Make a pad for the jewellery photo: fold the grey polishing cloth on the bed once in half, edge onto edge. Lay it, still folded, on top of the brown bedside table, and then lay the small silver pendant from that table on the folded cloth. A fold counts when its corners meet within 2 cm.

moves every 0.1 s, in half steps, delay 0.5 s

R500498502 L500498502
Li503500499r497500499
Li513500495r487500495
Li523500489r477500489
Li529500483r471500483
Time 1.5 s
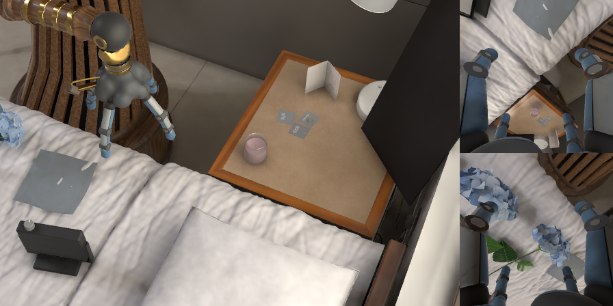C553 R326822536500600500590500456195t500390679i609500679m500609679r391500679e268756622 L440806501500600500410500544195t500610679i610500679m500390679r390500679e356742561

Li522500484r478500484
Li511500491r489500491
Li505500496r495500496
Lr497500497
Li505500495m500501500r495500495
R497492507498500500500 L493498497500504500500t500494500m500506500
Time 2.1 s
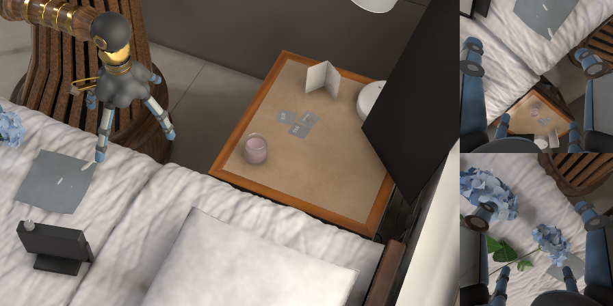C553 R326822536500600500590500456195t500390679i609500679m500609679r391500679e268756622 L440806500500600500410500544195t500610679i638500665m500390679r362500665e356742561

R491482515494500499500 L482496488500508500500t500488500i503500497m500512500
R486470522490500500500 L470496478498512500500t500489500m500511500r494500495
R482458527488500500500 L459496468498518500500t500491500m500511500
R477450532486500499500 L451494460500522500500t500494500m500511500
R475444536484500499500 L446494455500526500500t500495500m500511500
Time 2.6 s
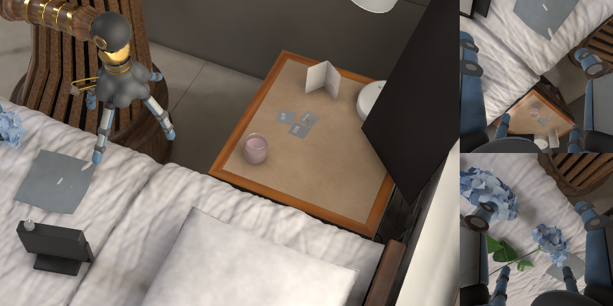C553 R326821536500600500590500456195t500390679i609500679m500609679r391500679e268756622 L440806500500600500410500544195t500609679i642500661m500391679r360500663e356742561

R474440538484500501500 L442494452500526500500t500495500m500511500
R472440537484500501500 L442494450498526500500t500493500m500511500
R472440537484500501500 L442494450498526500500t500492500m500511500
R474440538484500499500 L442494452500526500500t500492500m500511500e492488490
R474440538484500499500 L442494452498526502500t500492500m500512500e492486486
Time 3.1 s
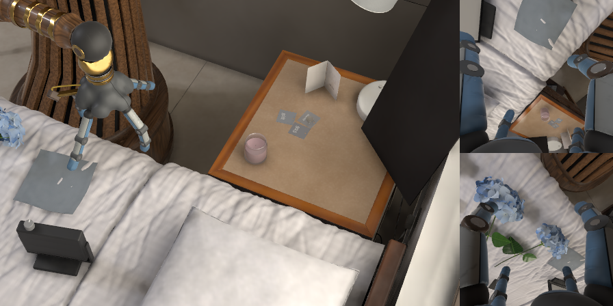C553 R321811542501599488590494457195t500390679i609500679m500609679r391500679e265759634 L430805491500600500419500558163t500593679i642500662m500410679r354500658e354742562

R474442538486500499500 L444494450498526502500t500492500m500512500e494488487
R477446536486500499500 L450496456498524500500t500492500m500512500e497490485
R480454531488500500500 L457496461498522500500t500492500m500512500
R485464524490500500500 L465496469498518502500t500491500m500512500
R491472517494500501500 L474496479500512502500t500489500m500513500
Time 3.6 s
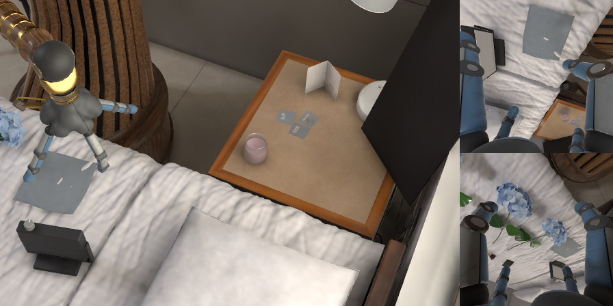C553 R314794551502596471590486458195t500390679i609500679m500609679r391500679e252756649 L413804477500600501436500577135t500582679i642500661m500427679r354500658e353740561

R494484511496500501500 L484496487500506502500t500488500m500513497
R499494506 L497498495498502500500t500488500m500513492
R502498502 Lt500487500m500511489
L502500502t500487498m500512487
Lt500487492m500511491
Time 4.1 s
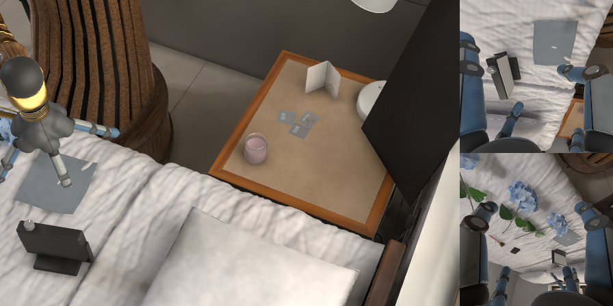C553 R308781559502591458590480460195t500390679i609500679m500609679r391500679e241750660 L401803466500600500453500588102t500568679i642500661m500446679r354500658e352737558

R502504500 L502502502t500488489m500511496
R502514502e500514498 L502514502t500490489m500507499e499512496
R502528502e500532498 L502528502t500488491e499528496
R500540502e500540498 L500540502t500490495e501540496
R500550500e498540502 L500550500t500493498m500501500e504542499
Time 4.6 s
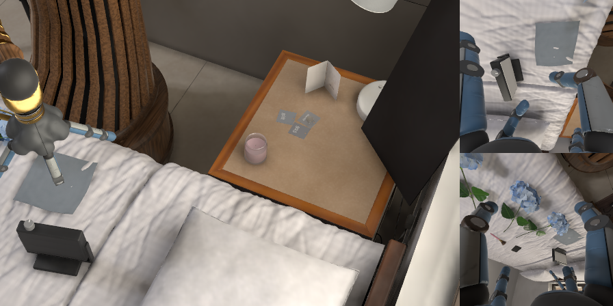C553 R308780560502590457590480461195t500390679i609500679m500609679r391500679e239749661 L400803465501600500455500589061t500547678i642500661m500466665r354500658e352737557

R502550500e498540502 L502548502t500496499e504542499
R502540502e500540500 L504540503t500506502i504500497m500504498r501500501e503540496
R502536502e500540498 L502536502t500500498i501500499m500510494r504500503e501538496
R502536502e500540498 L500536502t500497499i504500496m500499500r500500499e501538496
R502538502e500540498 L500538500t500495499m500496502r498500498e501538496
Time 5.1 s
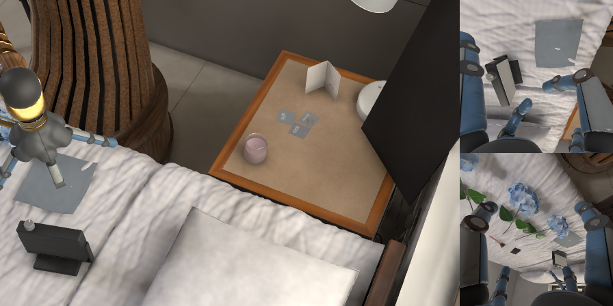C553 R308787560501591458590480460195t500390679i609500679m500609679r391500679e239754661 L399811465501600500455500589034t500528663i642500661m500475663r354500658e352742557

R502538502e500542498 L502540500e501538496
R502538500e502542498 L502538502i501500499e501538496
R502538500e502540498 L502538502e501538496
R502532502e503540496 L502532500e501536496
R502520502e503536494 L502518500e499528494
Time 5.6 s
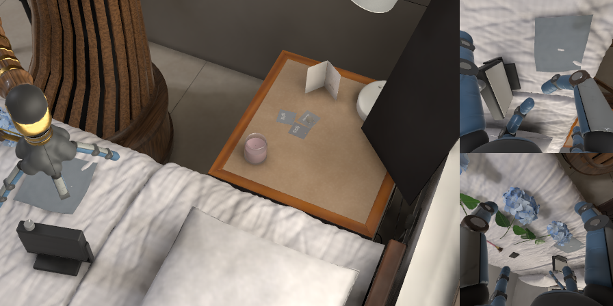C553 R308799560501591458590480461195t500390679i609500679m500609679r391500679e239765662 L400822465501600500455500589027t500526662i644500659m500479661r356500659e352754558

Re503518494
hold
hold
hold
hold
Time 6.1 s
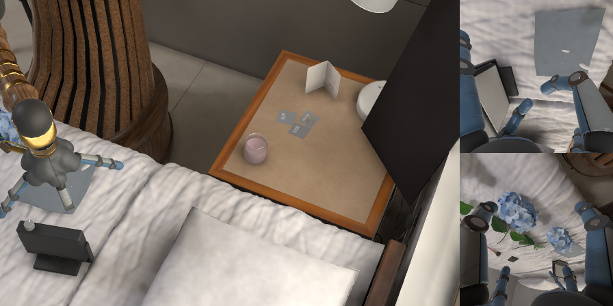C553 R308809560502591458590480461195t500390679i609500679m500609679r391500679e239777661 L400833465501600500455500589030t500525663i646500657m500475663r354500657e352765558

L502518502
L502538502500498502500
L504556503
L506566503500496500500
L506570503
L504564503e514510501
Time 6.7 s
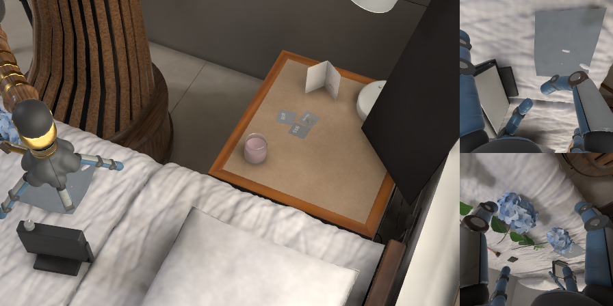C553 R308810560501591458590480460195t500390679i609500679m500609679r391500679e239779661 L400833465501600500455500589030t500525663i646500657m500475663r354500657e351766557

L501552504500500502500
L499536504
L502518502
hold
hold
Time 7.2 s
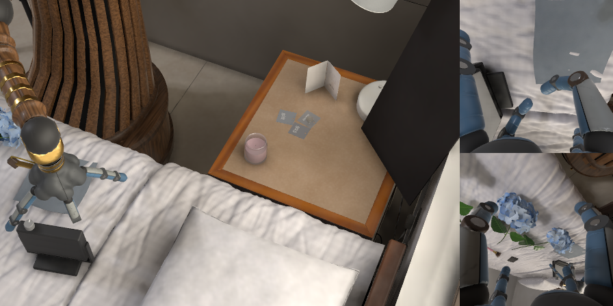C553 R308810560501591458590480460195t500390679i609500679m500609679r391500679e239779661 L400848465500600500452500588030t500525663i646500657m500475663r354500657e356770559

hold
hold
hold
hold
hold
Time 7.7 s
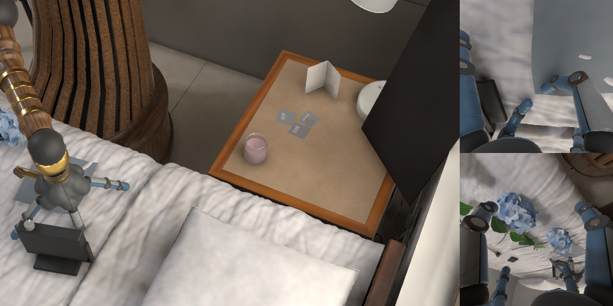C553 R308810560501591458590480460195t500390679i609500679m500609679r391500679e239779661 L400857465499600501452499588030t500525663i646500657m500475663r354500657e358772559

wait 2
L502504502
L502508502
L502508500
L502498500
hold
Lt500501501
Lt500500501
hold
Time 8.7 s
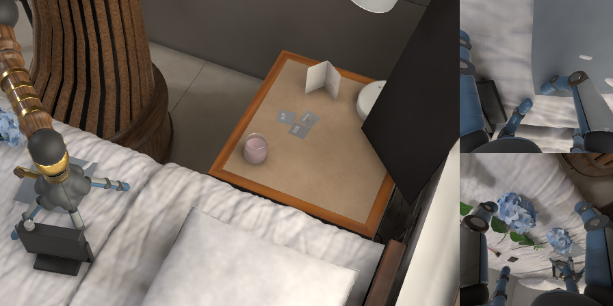C553 R308810560502591457590480461195t500390679i609500679m500609679r391500679e239779661 L400858465499600500452499588029t500524662i646500657m500475662r354500657e358772559

hold
L502500500498500500500t500496500m500504500
L502502500498500498500t500495500m500505500
L502502500m500505500
Lt500496501m500505500
Lt500496501m500505500
L500498502t500496501m500505500
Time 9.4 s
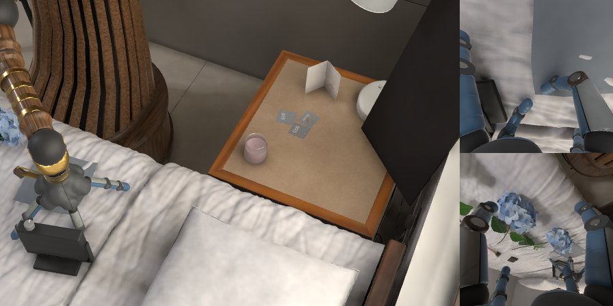C553 R308810560501591458590480461195t500390679i609500679m500609679r391500679e239779661 L400857465499600500452499588029t500524663i646500657m500475663r354500657e358772559

L497486507t500496501m500505500
L493472515t500495500m500505500
L488458528t500495500m500505500
L483454544t500495500m500505500
L483466556t500495500m500505500
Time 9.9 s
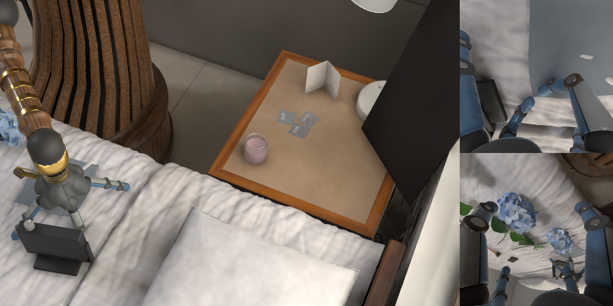C553 R308810560502591458590480461195t500390679i609500679m500609679r391500679e239779661 L401858465501600500452500588016t500518662i646500657m500482663r354500657e358772559

L484480562502506500500t500495500m500506501e479510553
L488492561502518500500t500495500m500507501
L491498557502528500500t500497499m500503498
L496502550502530500500t500498497i500500501m500503496r501500501
L498502540502524500500t500498497m500502496
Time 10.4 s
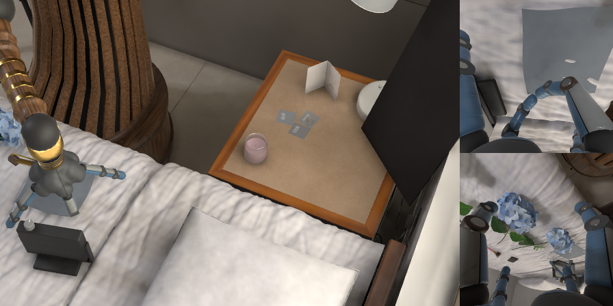C553 R308810560501591458590480460195t500390679i609500679m500609679r391500679e239779661 L398849471500600499452501588000t500510663i646500657m500490663r354500657e354773566

L500502522502514500500t500498497m500504496
Li498500502r502500502
Li498500502m500505496r505500504
Li496500503r505500504
Lt500497498i496500504r505500504
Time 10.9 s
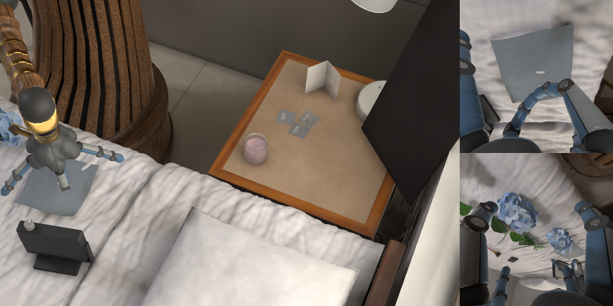C553 R308810560502591458590480460195t500390679i609500679m500609679r391500679e239779661 L395847485501600498466502594000t500507665i646500657m500492666r354500657e352779583

Lt500498498i496500503r507500505
L502500502i494500504m500504497r507500505
L501500504r506500504
Lt500498498i494500504
hold
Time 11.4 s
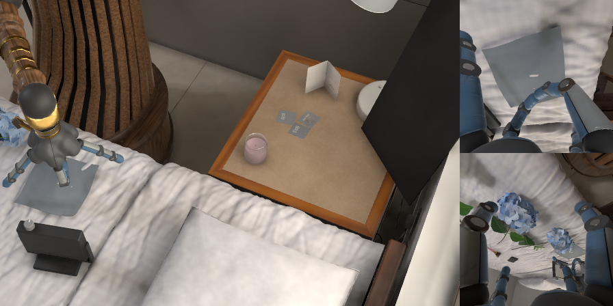C553 R308810560502591458590480460195t500390679i609500679m500609679r391500679e239779661 L394847489500600499475501597000t500507664i641500662m500492664r359500662e354780586

L502500500i497500502m500503497r501500501
Lr501500501
L504500491500496500500t500500498i501500500m500501497r499500500
L507500475500492500500t500508500i506500496m500493499r494500496
L510500461500488500500t500517501i512500491m500484500r489500491
L512498451500486500500t500517501i512500491m500483501r489500491
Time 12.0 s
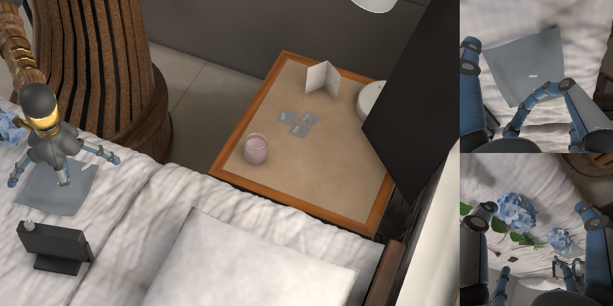C553 R308810560502591458590480460195t500390679i609500679m500609679r391500679e239779661 L394847490500600499475501597000t500508663i633500668m500492664r367500668e354780586

L515498446500484500500t500510500r492500493
L517500446498484500500
L514504448498484502500m500499500
L514510450498482502500e505474444
L510522459498486500500t500499500e506480456
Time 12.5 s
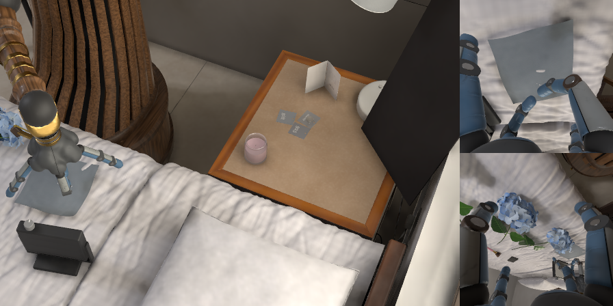C553 R308810560502590457590480461195t500390679i609500679m500609679r391500679e239779661 L396847483500600500468500595018t500520663i641500662m500482662r360500662e354778580

L507538475
L502542488t500499500m500501500
L503532496
L500518500
L500508502
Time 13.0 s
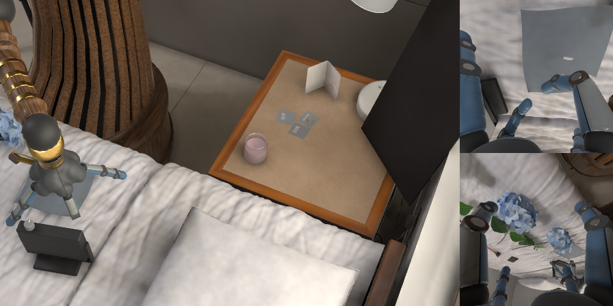C553 R308810560502590457590480461195t500390679i609500679m500609679r391500679e239779661 L399849468500600501453499588032t500526663i645500659m500474663r354500657e355772563

hold
hold
Lt500496501m500505500
hold
L502504502t500496501
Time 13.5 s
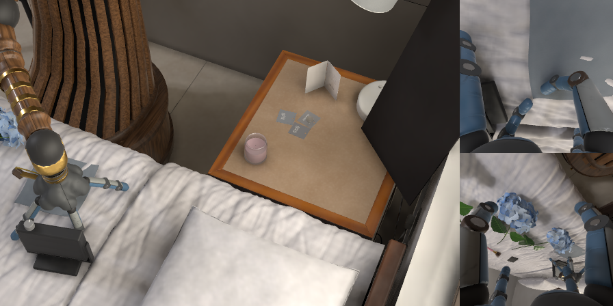C553 R308810560501591457590480461195t500390679i609500679m500609679r391500679e239779661 L400858465500600500452500588030t500525662i645500659m500475663r354500657e358772559

Lt500496501m500504501
Lt500496501m500504501
Lt500496501m500504501
Lt500496501m500505500
L502504502t500496501m500504500
Lt500496501m500504501
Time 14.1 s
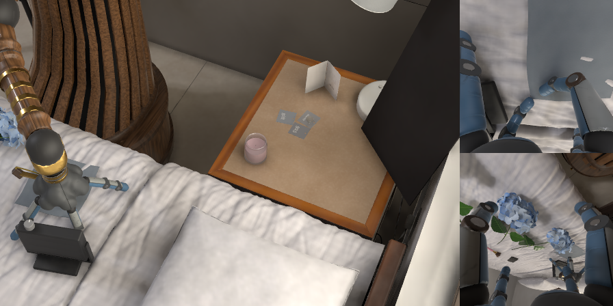C553 R308810560502591458590480460195t500390679i609500679m500609679r391500679e239779661 L400858465500600500452500588022t500521662i645500659m500479662r354500657e358772560

Lt500496501m500504501
Lt500496501m500504501
Lt500496501m500504500
Lt500501501m500505501
Lt500500499m500502499
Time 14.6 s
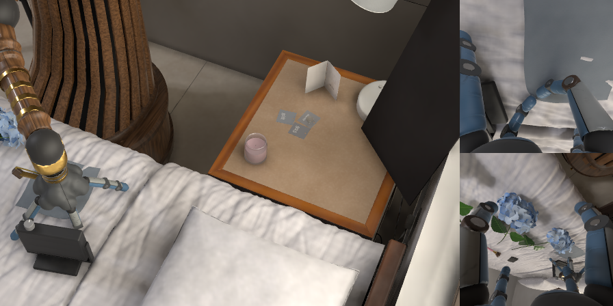C553 R308810560502591458590480460195t500390679i609500679m500609679r391500679e239779661 L400858465500600500452500588007t500513662i645500659m500486662r354500657e358772560

Lt500497498i499500500m500506496r503500503
Lt500493496i495500504m500509493r507500506
Lt500493496i492500507m500510493r508500506
Li493500506r508500506
Li492500506r508500506
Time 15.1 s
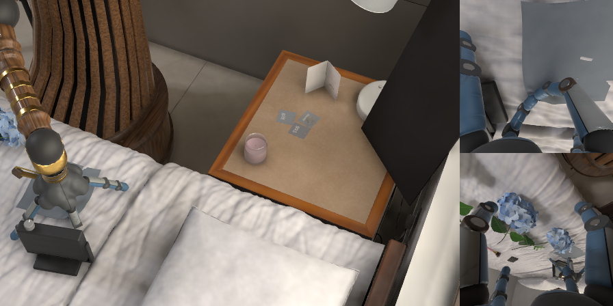C553 R308810560502591457590480461195t500390679i609500679m500609679r391500679e239779661 L400857465500600500452500588000t500508663i645500659m500490663r354500657e358772560

Li491500506r508500506
L501496506
L498482512i492500506
L491470523r508500505
L487456534r508500505
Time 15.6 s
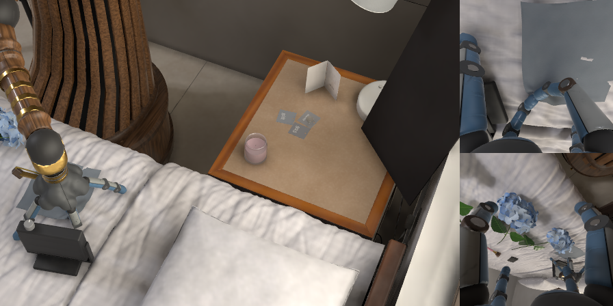C553 R308810560502591458590480461195t500390679i609500679m500609679r391500679e239779661 L400858465500600500452500588000t500507662i639500664m500492662r361500663e358772560

L483458546r508500505e470500537
L481472555500504500500r508500505
L483484558502512500500r508500504
L487494555502524498500
L493500547502530500500r504500502
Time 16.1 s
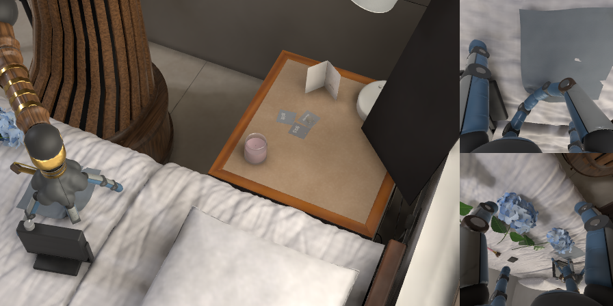C553 R308810560501591458590480460195t500390679i609500679m500609679r391500679e239779661 L399854467500600499452500588000t500507662i628500672m500492662r369500669e356773562

L497502538502528500500r503500501
L499502526502518500500r503500501
L502502513
L501500504
L502500500502500500500
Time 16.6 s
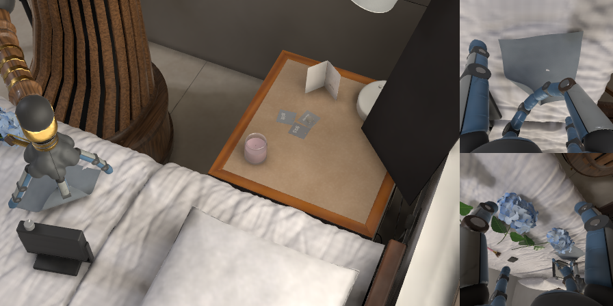C553 R308810560502591458590480460195t500390679i609500679m500609679r391500679e239779661 L394847481501600499461502592000t500507662i628500672m500492662r381500676e352777577

hold
hold
hold
hold
hold
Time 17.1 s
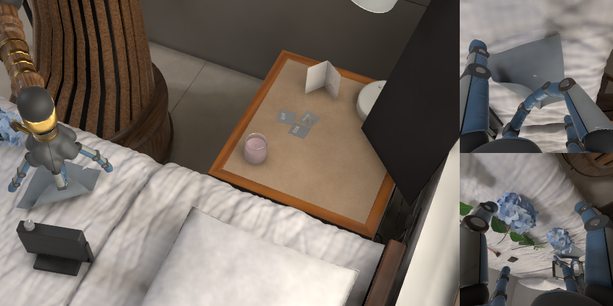C553 R308810560502591458590480460195t500390679i609500679m500609679r391500679e239779661 L393848487500600499475501597000t500507662i628500672m500492662r385500677e354780584

L504500509500510500500
L509502516500520500500
L515504519500528500500
L516504521500532500500
L518504522500532500500e529518520
L519506520502532502500e527518518
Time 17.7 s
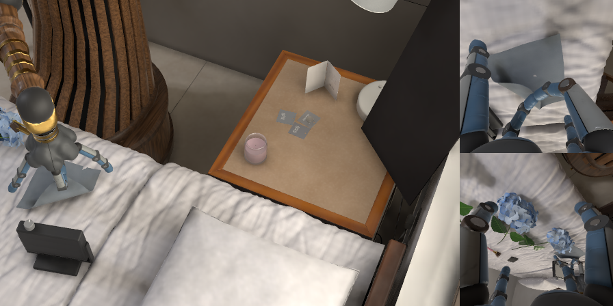C553 R308810560502591458590480460195t500390679i609500679m500609679r391500679e239779661 L393848487500600500476500597000t500507662i628500672m501492662r385500677e354780583

L519506518502534502500e534520515
L521506516500534500500
L520506514500532500500t500495496
L520506512502532500500
L520506510502532500500
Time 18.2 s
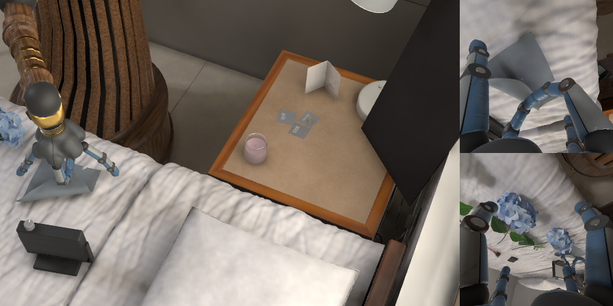C553 R308810560502591458590480461195t500390679i609500679m500609679r391500679e239779661 L397849492501600499501501600000t500507662i628500672m501492663r385500677e361785590

L521508508500532502500
L521508508500532502500
L523508507500532500500
L525508507500532500500
L525506507500532500500
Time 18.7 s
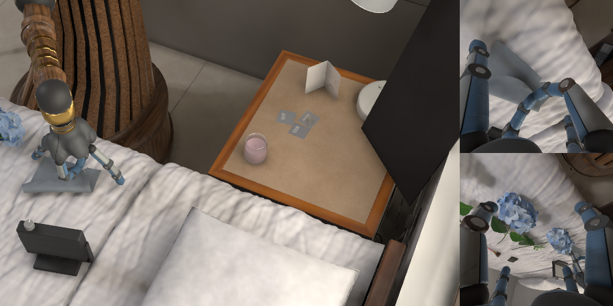C553 R308810560502591458590480461195t500390679i609500679m500609679r391500679e239779661 L403851496501600500536500593000t500507662i628500672m502492663r385500677e371791595

L520506504500526502500
L514504503500520502500m499510492
L507502503
L504500503500502500500
L502500502500500500500
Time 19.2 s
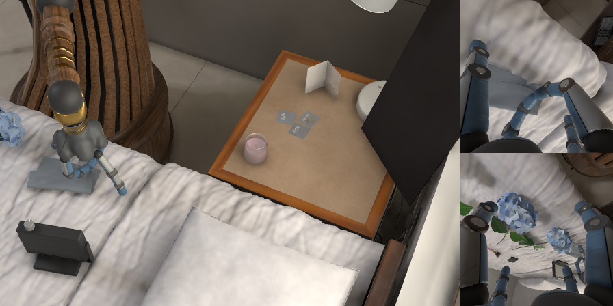C553 R308810560502591458590480461195t500390679i609500679m500609679r391500679e239779661 L408853498501600500563500578000t500507662i628500672m501491663r385500677e383795598

hold
hold
L508498502
L514498501
L518500501
L516500501
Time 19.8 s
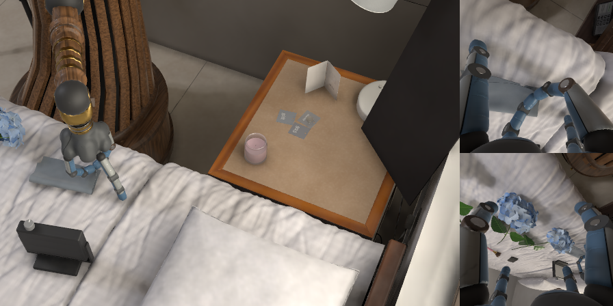C553 R308810560501591458590480460195t500390679i609500679m500609679r391500679e239779661 L411854498500600500572500569000t500507662i628500672m501491663r385500677e389797599

L510498500
hold
hold
hold
Lt500495496i502500498m499509493r498500499
Lt500503498i505500496m499500496r487500493
